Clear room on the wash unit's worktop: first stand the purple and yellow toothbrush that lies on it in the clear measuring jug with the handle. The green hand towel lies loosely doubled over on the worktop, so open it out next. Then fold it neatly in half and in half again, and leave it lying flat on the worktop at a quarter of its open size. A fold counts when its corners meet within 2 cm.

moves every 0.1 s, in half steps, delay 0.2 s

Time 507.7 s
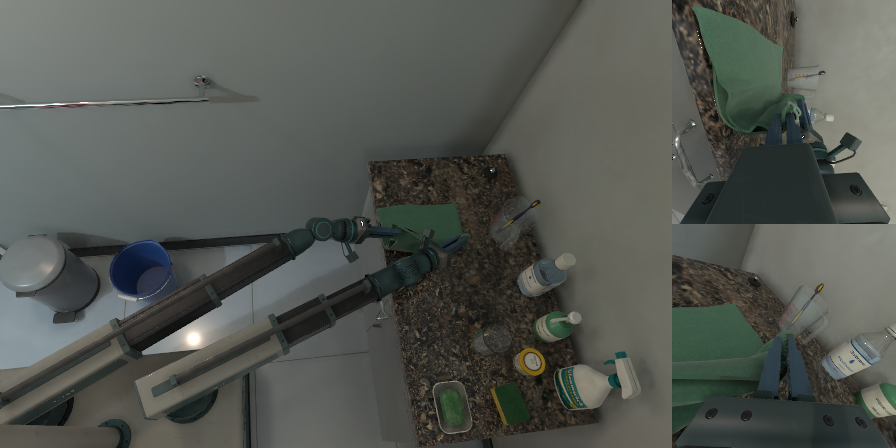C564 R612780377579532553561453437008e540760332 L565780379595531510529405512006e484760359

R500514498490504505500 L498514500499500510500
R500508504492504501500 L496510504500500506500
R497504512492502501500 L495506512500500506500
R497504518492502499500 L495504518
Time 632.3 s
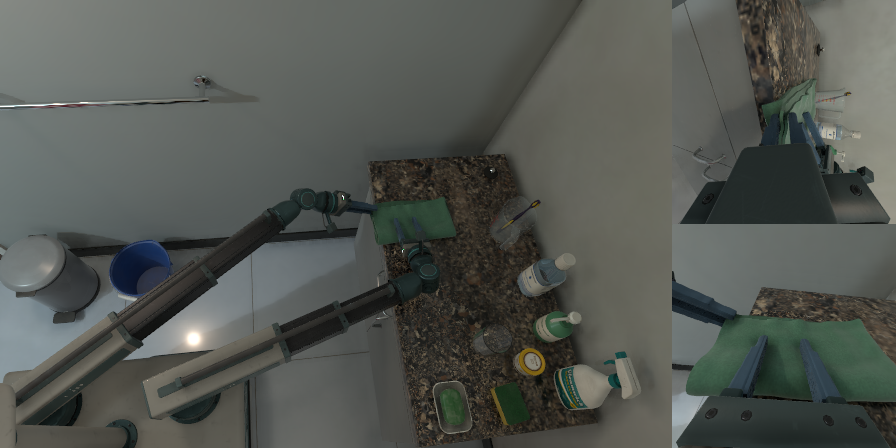C564 R574796401490539591599500511047e557771333 L551797408591540510540409504013e475771385

L498496500500500500497
L498496500500500500497
hold
hold
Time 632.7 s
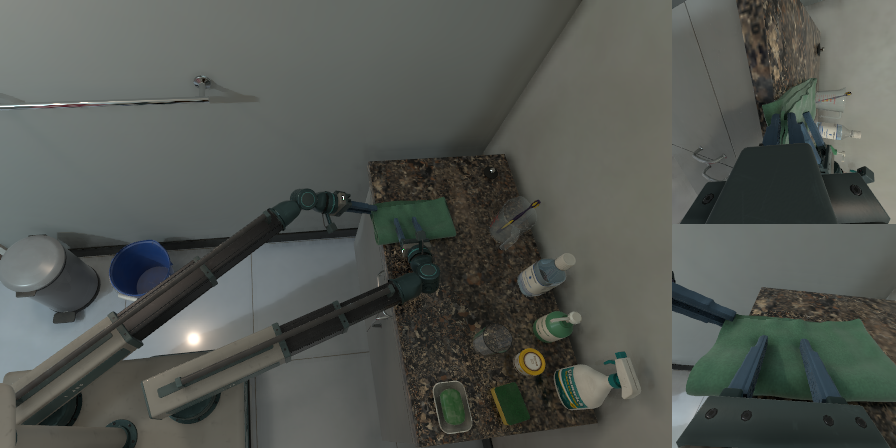C564 R574796401490539591599500511047e557771333 L550797408591541510540409504010e475771385

hold
L500494498500500500497
hold
hold
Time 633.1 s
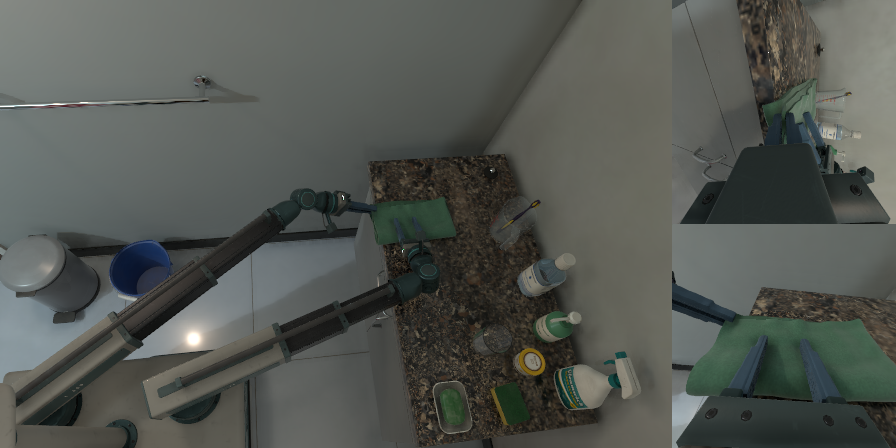C564 R574796401490539591599500511047e557771333 L551797408591541510540409504004e475771385

hold
hold
L498496500500500500508
hold
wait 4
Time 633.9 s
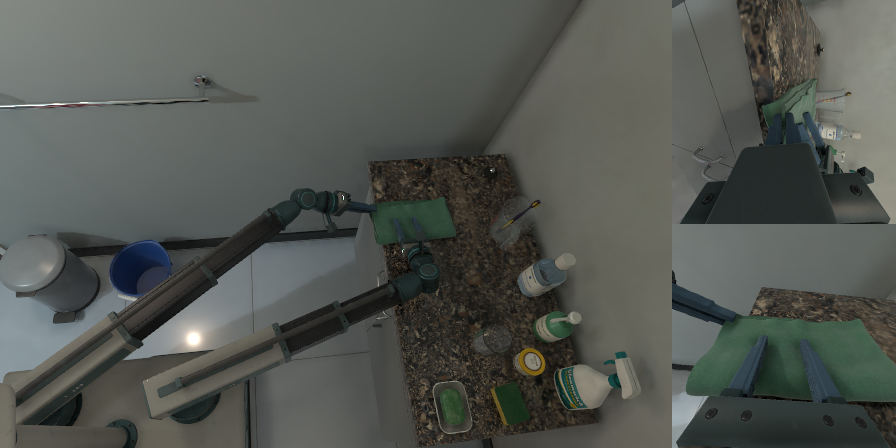C564 R574796401490539591599500511047e557771333 L551797408591541510540409505005e475771385

hold
L498494498500500498492
R500496498 L500492498
R502496498 L500490498500500498500
R502496500 L502490498500500496500
R502496500 L502490498
R504496500 L502490500
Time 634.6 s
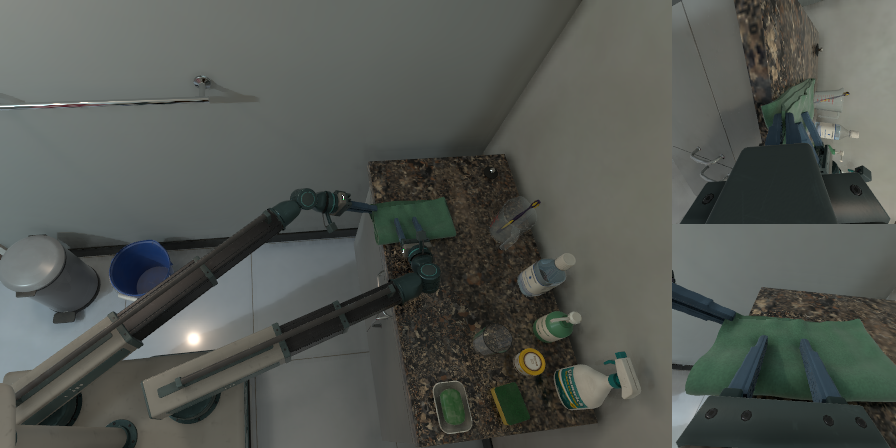C564 R574796401490539591599500511047e557771333 L551796408591539510539408505004e475771385

R504496500 L504490500500500498500
R506496500 L504492500502500498500
R506496500 L504492498502500498500
R506496500 L506492498500500498500
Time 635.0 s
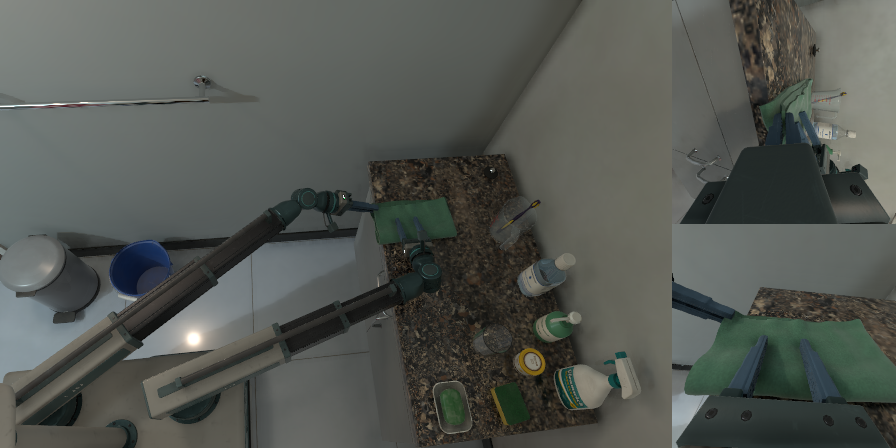C564 R575796401490539591599500511047e558771333 L552795408592538510538407505004e475771385

R506496498 L508492501
R506496498 L508492501500500498500
R508496499 L508492501
R510496501 L508492499
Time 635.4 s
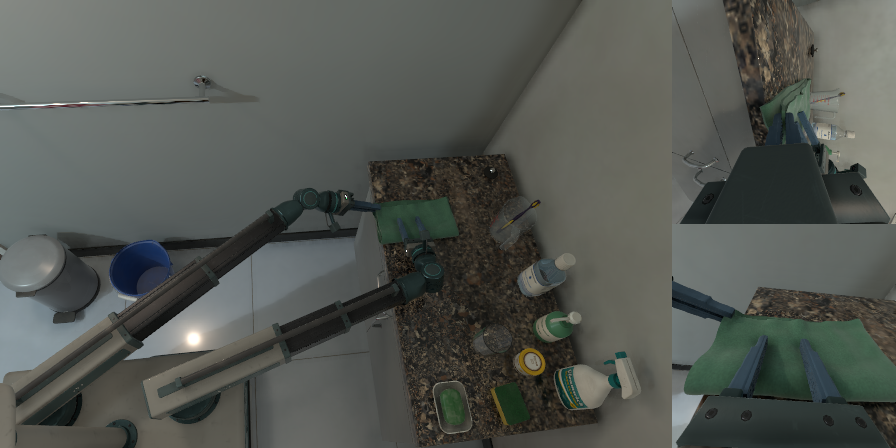C564 R577796401490539591599500511047e560771333 L554795409592537510537407504004e476771385

R510496501 L510494501500500498500
R510496501 L510494501
R512496501 L510494501
R512496499 L512492499
